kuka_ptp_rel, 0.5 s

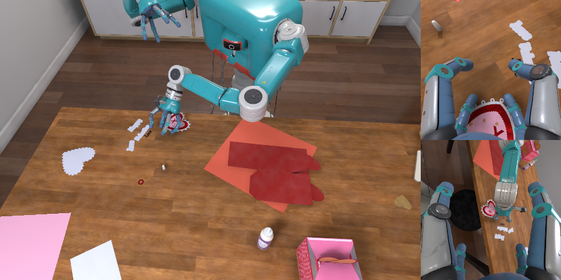R joints 72 41 -15 113 101 -88 82, 413 -68 275, 4 78 -62, 100 -2 4, 126, tips 0 -73 123, 72 0 123, 0 72 123, -72 0 123. L joints 77 36 -66 99 -144 93 43, 595 136 29, 64 18 -74, 69 -55 46, 68, tips 0 42 123, 42 0 123, 0 -40 122, -38 0 122. Torso joints 277. Camera 858 776 811, -37 -48 -79, -77 64 -3

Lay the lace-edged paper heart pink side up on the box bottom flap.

R: PTP_REL {A1 -0.03, A2 -0.01, A3 -0.02, A4 0.06, A5 -0.03, A6 0.02, A7 0.03}
L: PTP_REL {A1 2.51, A2 -1.24, A3 -3.48, A4 3.56, A5 1.67, A6 2.69, A7 5.76}
L: GRIP(71.9)
L: SET_middle({middle_x 0.0, middle_y -1.5, middle_z 0.4})
L: SET_ring({ring_x -3.3, ring_y 0.0, ring_z 0.3})
